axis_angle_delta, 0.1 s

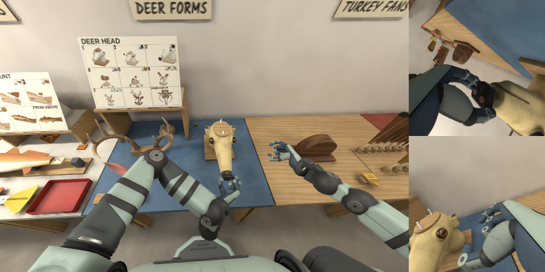R 445 -285 231, 44 83 -34, 88 -47 2, 27, tips 13 12 91, 13 66 92, 5 37 62, -8 34 55. L 375 -116 144, 100 0 0, 0 96 28, 38, tips 12 -13 105, 20 -64 105, 5 -64 105, -8 -37 47. Base. Head -3 48. Camera 129 -7 686, 67 -3 -75, -5 -100 0

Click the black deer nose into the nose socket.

right position: 0.1 0.0 0.0; rotation: 0.30 0.94 0.17 0.1; gripper: 2.7; thumb: 0.0 0.0 0.0; index: 0.0 0.0 0.0; middle: 0.0 0.0 -0.1; ring: 0.0 0.0 0.0
left position: 0.5 -0.1 -0.1; rotation: 0.68 0.03 0.74 0.2; gripper: 2.3; thumb: 0.3 -2.9 -0.8; index: -0.2 1.6 -0.4; middle: 0.0 1.4 -0.4; ring: 0.0 0.0 0.0
base: 0.0 0.0 0.0
